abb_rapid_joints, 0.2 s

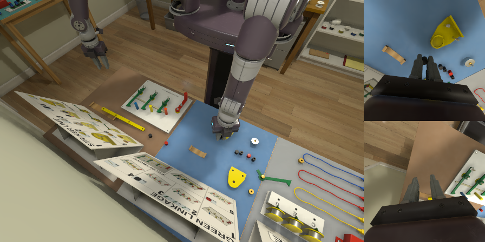R joints 46 67 -15 106 1 23 -78, 358 -495 140, 0 1 -100, -52 85 1, 30. L joints -2 47 35 97 3 1 33, 383 179 71, 1 0 -100, -58 82 -1, 15. Torso joints 843. Base. Camera 742 232 727, -44 -30 -85, -53 85 -3
T_ROB_R: MoveAbsJ [46.0,66.6,-15.5,106.4,0.5,22.7,-77.8], vmax, fine, tool0;
T_ROB_R: g_MoveTo 30.2;
T_ROB_L: MoveAbsJ [-1.7,46.6,34.7,97.3,3.4,0.8,33.4], vmax, fine, tool0;
T_ROB_L: g_MoveTo 14.9;
Set_torso [842.8];
Set_base [0.0,0.0,0.0];

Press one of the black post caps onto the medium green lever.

T_ROB_L: MoveAbsJ [-9.1,44.3,31.3,101.7,-0.1,2.4,44.2], vmax, fine, tool0;
T_ROB_L: g_MoveTo 0.0;
